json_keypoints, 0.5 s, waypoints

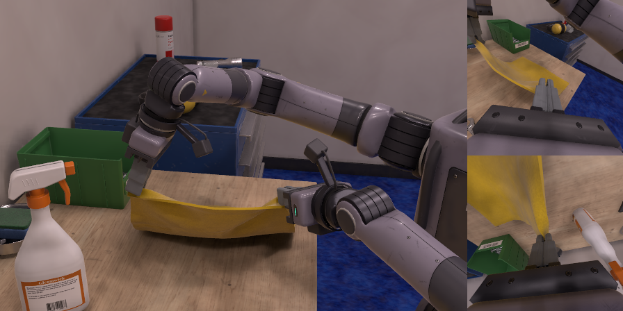R 471 -496 173, 24 -27 -93, 76 65 1, 5. L 284 -311 174, -18 -91 -36, -98 19 -1, 3. Camera 828 255 629, -54 -72 -44, -80 60 1
{"right": {"points": [442.3, -464.1, 285.1, 461.6, -504.2, 173.0, 480.3, -488.3, 173.2]}, "left": {"points": [304.6, -201.1, 217.8, 272.2, -308.6, 174.0, 294.9, -313.0, 174.2]}}

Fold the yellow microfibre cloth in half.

{"right": {"points": [458.8, -471.8, 373.6, 471.4, -523.2, 265.1, 494.8, -510.7, 265.1]}, "left": {"points": [372.9, -183.1, 312.0, 342.6, -291.4, 269.0, 362.3, -295.2, 269.3]}}
